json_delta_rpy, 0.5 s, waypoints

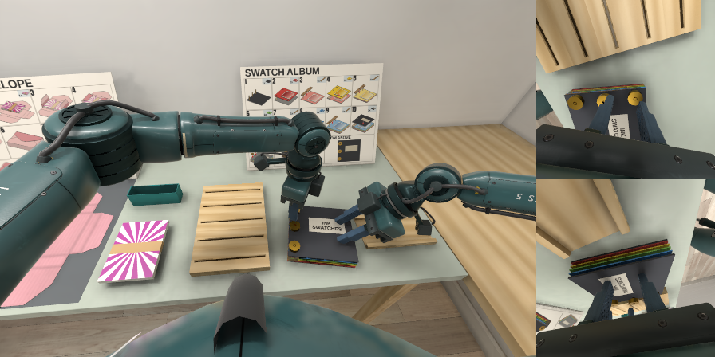R 375 -201 44, 11 58 -81, -98 19 0, 40. L 429 -101 64, 1 0 -100, 88 -48 0, 36. Base. Head -5 45. Camera 109 -6 490, 70 -6 -71, -8 -100 0

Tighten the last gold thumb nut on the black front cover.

{"right": {"position": {"x": -0.7, "y": -1.3, "z": -5.7}, "rotation": {"roll": -0.6, "pitch": 0.2, "yaw": 0.3}, "grip": 0.37}, "left": {"position": {"x": -10.2, "y": 1.5, "z": 0.6}, "rotation": {"roll": -0.3, "pitch": 0.1, "yaw": 58.2}}, "head": {"pan": 0.1, "tilt": 0.0}}
